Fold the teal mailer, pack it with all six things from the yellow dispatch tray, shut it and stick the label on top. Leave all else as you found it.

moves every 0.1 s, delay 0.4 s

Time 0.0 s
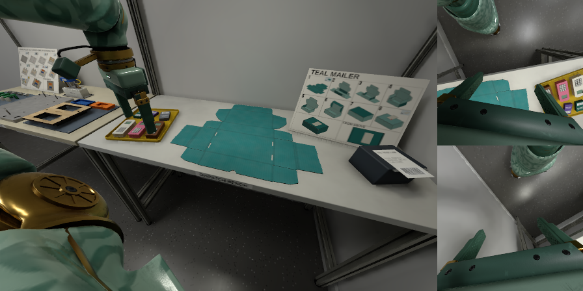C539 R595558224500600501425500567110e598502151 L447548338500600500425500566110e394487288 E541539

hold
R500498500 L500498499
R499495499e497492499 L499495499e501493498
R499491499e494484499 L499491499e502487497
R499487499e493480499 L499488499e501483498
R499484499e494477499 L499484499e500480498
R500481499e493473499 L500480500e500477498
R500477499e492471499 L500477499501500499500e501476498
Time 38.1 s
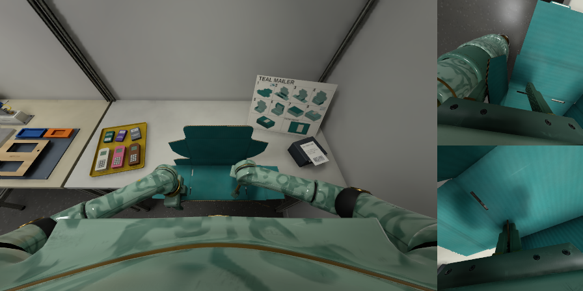C557 R528668322510594534404500528002e585599273 L456667293507600495500505600070e394598255 E500557

L508500528
L514500526
L520500521
L525500516
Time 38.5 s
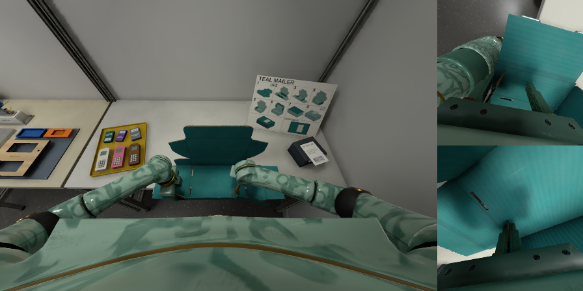C557 R527668322510594534404500528002e585599273 L453668304507600494500506600070e396597261 E500557

L528500509
L528499503
L527500494
L526500488
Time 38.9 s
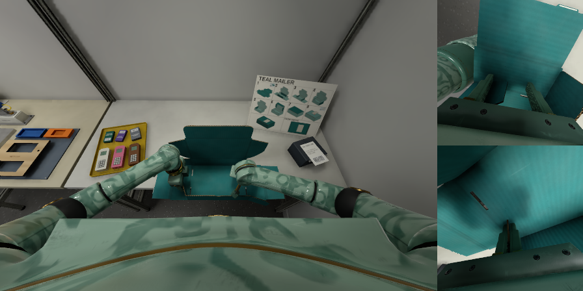C557 R527668322510594534404500528002e585599273 L461669313507600494500506600070e405600268 E500557

L520500485
L514500486
L508501490
L501501496
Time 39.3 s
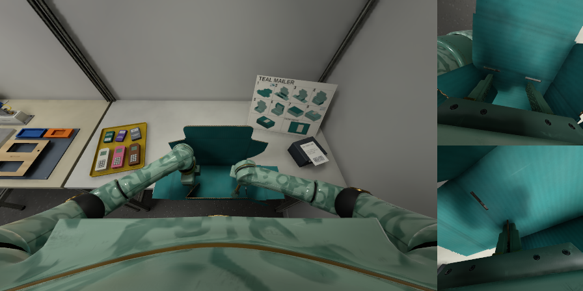C557 R527668322510594534404500528002e585599273 L473668311507600495500505600070e413602270 E500557

L488500510
L475500522
L465500518
L461499508500499499500
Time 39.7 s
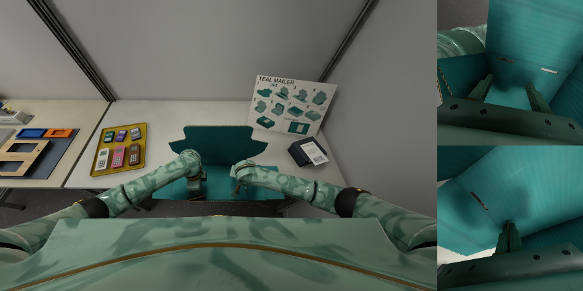C557 R527668322510594534404500528002e585599273 L477668307507600495500505600070e414603268 E500557

L464497505499491498500
L471495506498483496500
L474493509498477494500e481495488
L476492512497474493500
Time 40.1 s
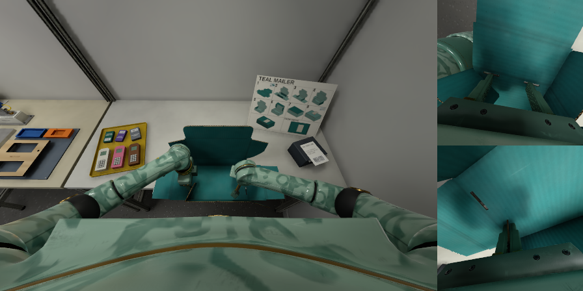C557 R527668322510594534404500528002e585599273 L463668313507600495500505600070e406600268 E500557

L478493511497475493500
L480493511497475493500
L482495510496476494500
L483496510495476495500
